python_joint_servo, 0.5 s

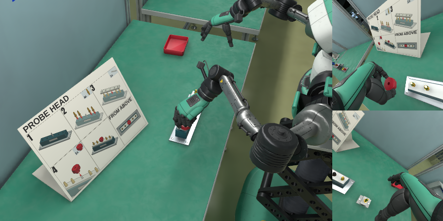R joints 90 42 -57 119 -120 104 -116, 486 -104 220, 0 0 -100, 100 0 0, 96, tips 15 -12 123, 21 106 124, 4 106 125, -13 107 122, -28 104 102. L joints 138 66 -124 128 67 -91 104, 466 287 130, 1 0 -100, -69 -72 0, 19, tips 19 -24 124, 15 -70 125, 7 -45 63, -10 -43 56, -22 -42 51. Torso joints 219. Base. Camera 203 1074 1036, 28 -64 -71, -92 -40 0
right.servo_j([1.568, 0.725, -0.993, 2.078, -2.089, 1.816, -2.028])
right.gripper.move(0.096)
right.move_thumb(0.015, -0.012, 0.123)
right.move_index(0.021, 0.106, 0.124)
right.move_middle(0.004, 0.106, 0.125)
right.move_ring(-0.013, 0.107, 0.122)
right.move_little(-0.028, 0.104, 0.102)
left.servo_j([2.404, 1.150, -2.171, 2.226, 1.162, -1.588, 1.823])
left.gripper.move(0.019)
left.move_thumb(0.019, -0.024, 0.124)
left.move_index(0.015, -0.070, 0.125)
left.move_middle(0.007, -0.045, 0.063)
left.move_ring(-0.010, -0.043, 0.056)
left.move_little(-0.022, -0.042, 0.051)
torso.move(0.219)
base.move(0.000, 0.000, 0.000)

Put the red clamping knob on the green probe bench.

right.servo_j([1.567, 0.726, -0.994, 2.078, -2.090, 1.815, -2.028])
left.servo_j([2.366, 1.498, -2.163, 2.298, 1.010, -1.390, 1.326])
left.gripper.move(0.004)
left.move_thumb(0.021, -0.067, 0.105)
left.move_index(0.022, -0.026, 0.103)
left.move_little(-0.021, -0.041, 0.051)
